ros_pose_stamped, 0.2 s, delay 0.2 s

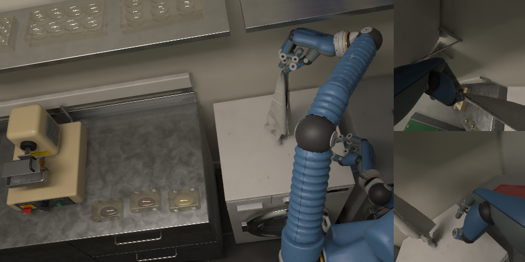R 537 13 192, 58 59 -57, 71 -70 0, 19, tips 27 43 198, 39 108 200, 2 69 119, -19 65 107. L 720 210 588, -10 60 -79, -70 -61 -38, 0, tips 26 -60 199, 31 -84 201, 11 -72 101, -18 -69 90. Camera -227 442 1847, 50 8 -86, -9 -99 -14
right_pose: {position: {x: 0.5372, y: 0.0132, z: 0.1922}, orientation: {x: -0.818, y: -0.341, z: -0.427, w: 0.180}}
right_gripper: {position: 0.0195}
right_thumb: {thumb_x: 0.0265, thumb_y: 0.0432, thumb_z: 0.1980}
right_index: {index_x: 0.0391, index_y: 0.1078, index_z: 0.2004}
right_middle: {middle_x: 0.0015, middle_y: 0.0694, middle_z: 0.1186}
right_ring: {ring_x: -0.0189, ring_y: 0.0650, ring_z: 0.1070}
left_pose: {position: {x: 0.7196, y: 0.2100, z: 0.5885}, orientation: {x: -0.882, y: 0.342, z: 0.164, w: 0.279}}
left_gripper: {position: 0.0000}
left_thumb: {thumb_x: 0.0262, thumb_y: -0.0603, thumb_z: 0.1986}
left_index: {index_x: 0.0308, index_y: -0.0838, index_z: 0.2005}
left_middle: {middle_x: 0.0111, middle_y: -0.0718, middle_z: 0.1015}
left_ring: {ring_x: -0.0185, ring_y: -0.0691, ring_z: 0.0896}

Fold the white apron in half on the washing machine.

right_pose: {position: {x: 0.5371, y: 0.0133, z: 0.1922}, orientation: {x: -0.818, y: -0.341, z: -0.428, w: 0.179}}
right_gripper: {position: 0.0188}
right_thumb: {thumb_x: 0.0267, thumb_y: 0.0432, thumb_z: 0.1980}
right_index: {index_x: 0.0388, index_y: 0.1067, index_z: 0.2000}
right_middle: {middle_x: 0.0008, middle_y: 0.0702, middle_z: 0.1194}
right_ring: {ring_x: -0.0189, ring_y: 0.0648, ring_z: 0.1069}
left_pose: {position: {x: 0.7175, y: 0.2094, z: 0.5856}, orientation: {x: -0.884, y: 0.340, z: 0.163, w: 0.275}}
left_gripper: {position: 0.0003}
left_thumb: {thumb_x: 0.0270, thumb_y: -0.0703, thumb_z: 0.1958}
left_index: {index_x: 0.0319, index_y: -0.0749, index_z: 0.1979}
left_middle: {middle_x: 0.0111, middle_y: -0.0713, middle_z: 0.1017}
left_ring: {ring_x: -0.0185, ring_y: -0.0692, ring_z: 0.0896}
